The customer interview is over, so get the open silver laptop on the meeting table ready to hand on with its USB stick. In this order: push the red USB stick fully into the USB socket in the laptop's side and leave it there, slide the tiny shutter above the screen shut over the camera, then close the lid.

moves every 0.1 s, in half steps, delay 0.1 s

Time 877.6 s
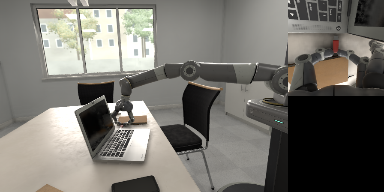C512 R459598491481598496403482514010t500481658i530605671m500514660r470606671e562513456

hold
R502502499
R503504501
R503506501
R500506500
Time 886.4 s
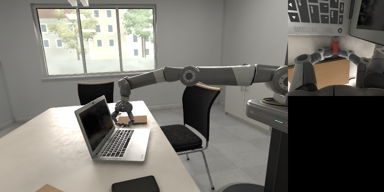C512 R460600490484599495402485514010t500480657i530618663m500513660r470617663e561519455

Ri500497502r500496503
R500498500i500495503r500497502
R498494501i500494504
R498492504501500504500
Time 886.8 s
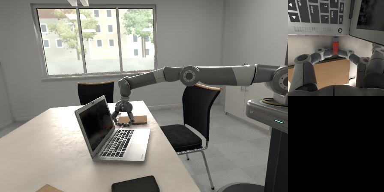C512 R460599490484599495402485514010t500480657i530612667m500514660r470611668e561519455

R498492504500500507500t500503499i500496502m500496498r500499501
R498492501
R498500501501500502500
Rr500502498
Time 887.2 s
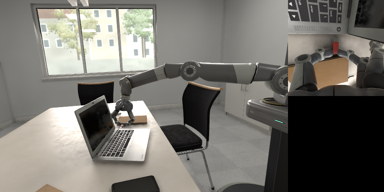C512 R459598491481598495403482514010t500481657i530606671m500514660r470610669e562513456

Rr500504497
Rr500503498
Rr500498501
Rr500498501
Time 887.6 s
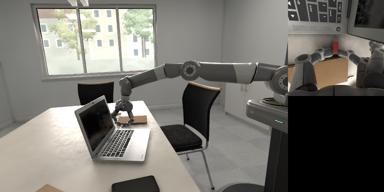C512 R459598491481598496403482514010t500481658i530606671m500514660r470613667e562513456

Rr500500499
R502500499r500498501
R502502496r500496502
R502502496r500495503
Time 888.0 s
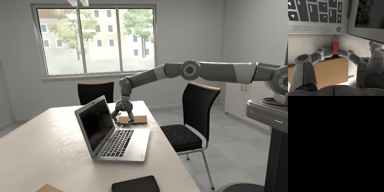C512 R459598491481598496403482514010t500481658i530606671m500514660r470611668e562512456

R501504497
R499506498
R500506500
R500506500
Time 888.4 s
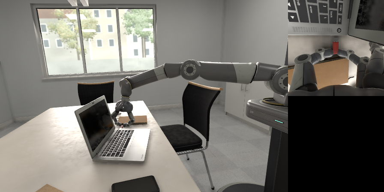C512 R459599490481598496403482514010t500481658i530606671m500514660r470606670e562512456

R500504500
R500500500
hold
hold
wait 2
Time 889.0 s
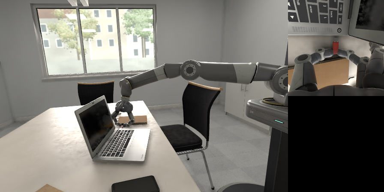C512 R459599490481598496403482514010t500481657i530606671m500514660r470606670e562512456

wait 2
R500498500
R500494500
R501494497
hold
R501500497
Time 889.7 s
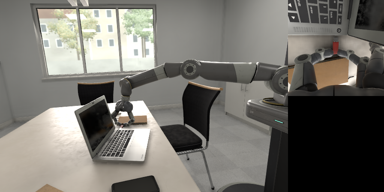C512 R459599490481598496403482514010t500481658i530606671m500514660r470606670e562511456

R499500498
R498500497
R499500496
hold
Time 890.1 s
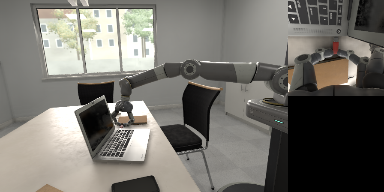C512 R459599490481598496403482514010t500481658i530606671m500514660r470606670e562511456

R501498497
hold
R498500497
R499500496
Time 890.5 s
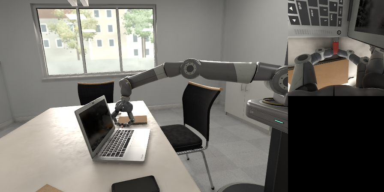C512 R459599489481598496403482514010t500481658i530606671m500514660r470606670e562510455

hold
R501498497
R499500496
hold
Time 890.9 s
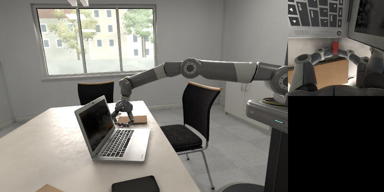C512 R459599488481598496403482514010t500481658i530606671m500514660r470606670e562510455

R498500494
hold
R499500496
hold
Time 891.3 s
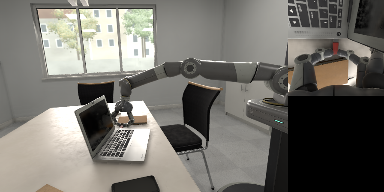C512 R459599488481598496403482514010t500481657i530606671m500514660r470606670e562510455

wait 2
R501500502
R502500506
R501500509
R501502509
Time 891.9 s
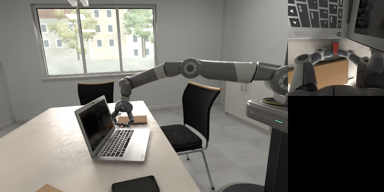C512 R459599488481598496403482514010t500481658i530606671m500514660r470606670e562510455

R501502504
R501504502
R500504500
R500506500
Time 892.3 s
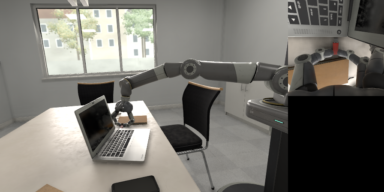C512 R459599489481598496403482514010t500481657i530606671m500514660r470606670e562511455

R500508500
R500500500
hold
hold
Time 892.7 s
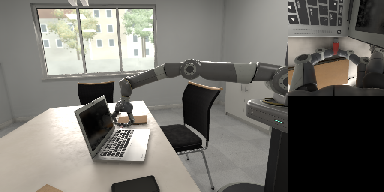C512 R459599489481598496403482514010t500481657i530606671m500514660r470606670e562511455

hold
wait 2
R500500500t500501500m500496498
R500498500m500498499
Rt500499500m500501500
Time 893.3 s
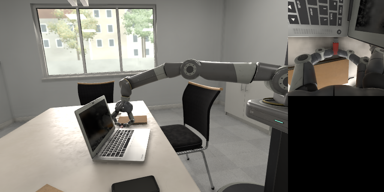C512 R459599489481598496403482514010t500481657i530606671m500514660r470606670e562511455

Rt500498500m500503500
Rt500496500m500504500
Rt500493500i500506496m500508500r500506496
Rt500496500i500512492m500507500r500512492
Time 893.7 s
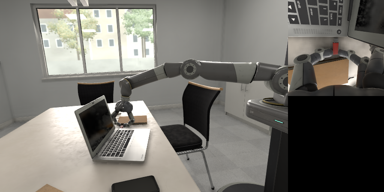C512 R459599489481598496403482514015t500478658i530606670m500517660r470606670e562511455

Ri500513491r500514491
Ri500511492r500511492
Ri500508494r500507494
R502500503499500498500i500506495r500505496
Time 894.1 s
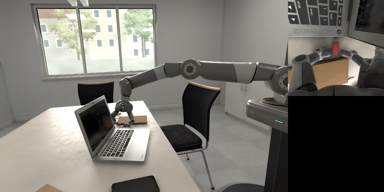C512 R459599489481598496403482514024t500475657i530618662m500523660r470620661e562511455

R502498506499500496500
R501502504
R500504500
R502504499
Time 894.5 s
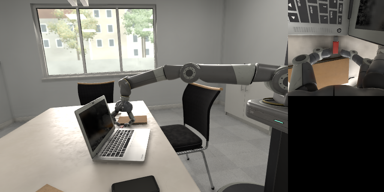C512 R459599490483598495402484514025t500475658i530624657m500523660r470625657e561515455

R500504500
R500506500t500499501
R500508500
R500500500
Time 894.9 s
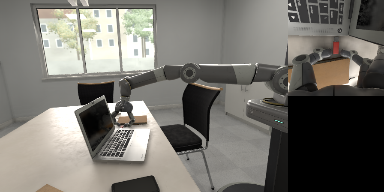C512 R459599490483598495402484514024t500476657i530624657m500523660r470625657e561516455

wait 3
Rt500498501
hold
Rt500504501m500495500
hold
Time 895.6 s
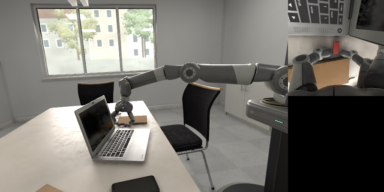C512 R459599490483598495402484514024t500475658i530624657m500523660r470625657e561515455

R498502501m500495500
Rt500504500m500495500
Rt500503500m500495500
Rt500503500m500495500
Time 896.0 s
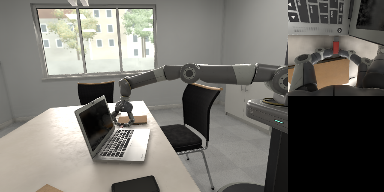C512 R459599490483598495402484514015t500479658i530624657m500517660r470625657e561516455

Rt500503500m500495500
Rt500500499i500499501m500498498
Rt500501498i500495505m500496497r500496503
Ri500493506r500493506
R500500500t500503499i500493506m500495499r500493506
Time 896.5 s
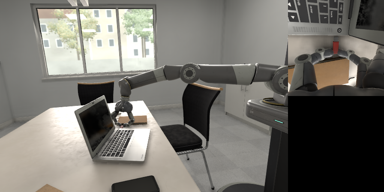C512 R459599490483598495402484514010t500481658i530622659m500514659r470622659e561516455

Ri500493505r500492506
Ri500493505m500496499r500493505
Ri500493505r500495504
Ri500493505r500494504
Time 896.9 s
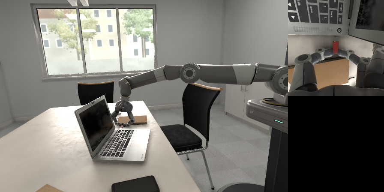C512 R459599490483598495402484514010t500481658i530613666m500514660r470613666e561516455

R500498500r500496503
R499494503499500503500r500499500
R499492503501500504500r500499500
R501492502
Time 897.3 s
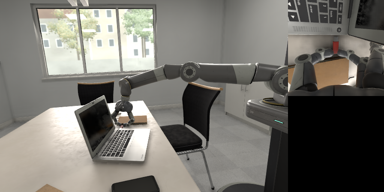C512 R459599491482598495403482514010t500481658i530608670m500514660r470609669e561514456

Rr500496502
hold
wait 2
R500502500
R500504500
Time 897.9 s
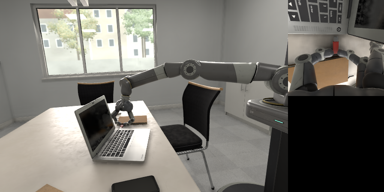C512 R459598491481598496403482514010t500481658i530607670m500514660r470606670e562511456

R502504499
R502504499
R500504500
R500506500
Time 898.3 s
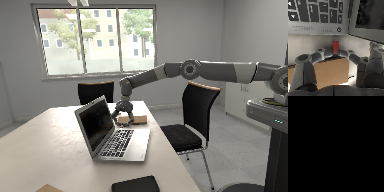C512 R459599490481598496403482514010t500481658i530607670m500514660r470606670e562511456

R500506500
R500500500
hold
hold
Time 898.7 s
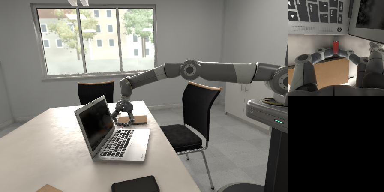C512 R459599491481598496403482514010t500481658i530607670m500514660r470606670e562512456

hold
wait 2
R502496499
R502494499
hold
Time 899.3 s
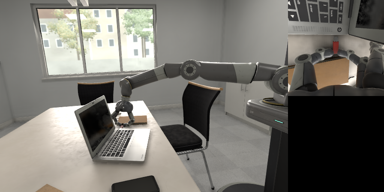C512 R459599490481598496403482514010t500481658i530607670m500514660r470606670e562511456

R501500497
R499500496
hold
R499498498
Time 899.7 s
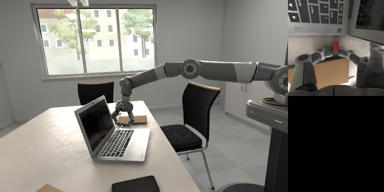C512 R459599490481598496403482514010t500481658i530607670m500514660r470606670e562511456

R499498498
R499498496
R499500496
hold
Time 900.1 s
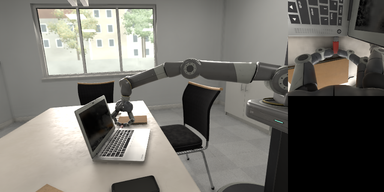C512 R459598489481598496403482514010t500481658i530607670m500514660r470606670e562510456

R501500497
hold
R499498496
R499500496
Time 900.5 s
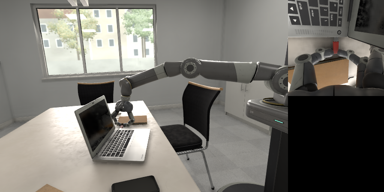C512 R459598489481598496403482514010t500481658i530607670m500514660r470606670e562510455

R499500496
R498500494
R498500494
hold
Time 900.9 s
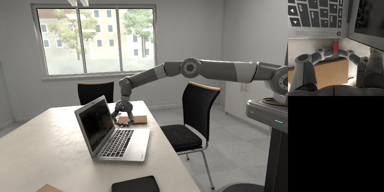C512 R459598488481598496403482514010t500481658i530607670m500514660r470606670e562509455

hold
R499500498499500496500
hold
R499502498500500500500
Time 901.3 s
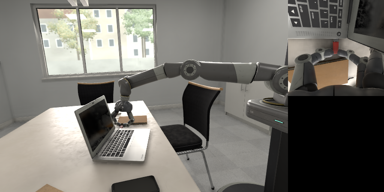C512 R459598488482598495402483514010t500481658i530607670m500514660r470606670e561512455

R502498499500500507500
R502498499501500509500
R501498497502500506500
R501500497500500500500
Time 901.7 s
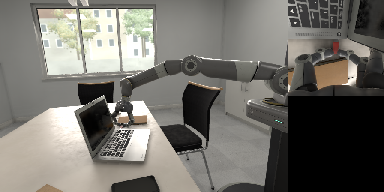C512 R459599488479598496403479514010t500481658i530607670m500514661r470606671e562506455

R501500497498500494500
hold
R499500498
hold
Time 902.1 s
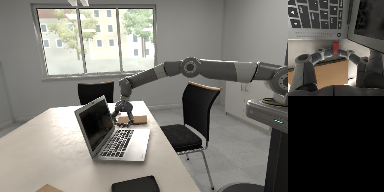C512 R459598487481598495403482514010t500481658i530607670m500514661r470606671e562509455

hold
Rt500501499
Rt500501500m500499500
Rt500499500m500501500
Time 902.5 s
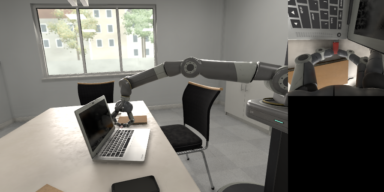C512 R459598487481598495403482514010t500481658i530607670m500514660r470606671e562509455

Rt500498500m500503500
Rt500496500m500504500
Rt500495500m500505500
Rt500492500i500506496m500510500r500509494
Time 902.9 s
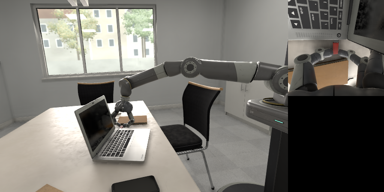C512 R459598487481598495403482514015t500479658i530607670m500517661r470606671e562509455

R500500500t500494500i500513491m500508500r500513491
Ri500513490r500515490
Ri500511491r500510493
Rr500506495
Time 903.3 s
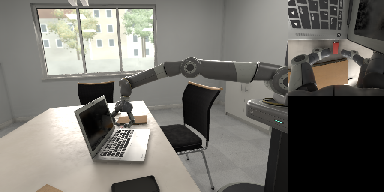C512 R459598487481598495403482514029t500473658i530619662m500525661r470620661e562509455

Rr500503497
R500498500t500497500i500502498m500503499
R502484503t500490502m500511502r500505496
R504470507500502500500t500497500m500503500
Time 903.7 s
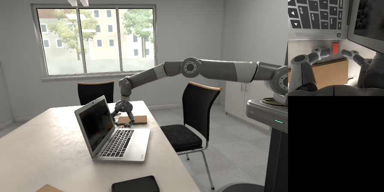C512 R459598487481598495403482514033t500471658i530624658m500527660r470621660e562509455

R508472504496512498500t500492502m500509504r500503497
R509484499491524494500t500498502m500500499
R511492495490530492500t500494505m500509508
R513492494491530494500t500494506m500506506
